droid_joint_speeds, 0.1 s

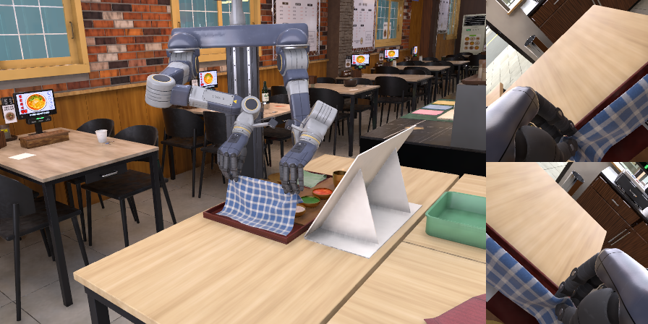R joints -1 77 -105 89 41 -97 121, 461 24 123, 7 -4 -100, 90 -42 8, 0, tips 16 43 122, 23 54 125, 4 51 124, -13 47 122, -27 49 109. L joints 16 32 -7 81 34 -84 -45, 574 198 125, 7 -4 -100, -75 65 -8, 0, tips 15 -46 122, 22 -56 127, 3 -52 125, -13 -47 122, -28 -49 109. Torso joints 633. Base. Camera 1720 194 547, -95 -11 -28, -10 99 -4

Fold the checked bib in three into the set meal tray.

[0.06, -0.07, 0.03, -0.14, 0.06, 0.15, -0.16, 1.00, 0.000, 0.000, 0.000, 0.000, 0.000, 0.000, 0.000, 0.000, 0.000, 0.000, 0.000, 0.000, 0.000, 0.000, 0.000, -0.06, 0.03, -0.05, -0.15, -0.11, 0.06, 0.04, 1.00, 0.000, 0.000, 0.000, 0.000, 0.000, 0.000, 0.000, 0.000, 0.000, 0.000, 0.000, 0.000, 0.000, 0.000, 0.000, 0.000, 0.000, 0.000, 0.00]
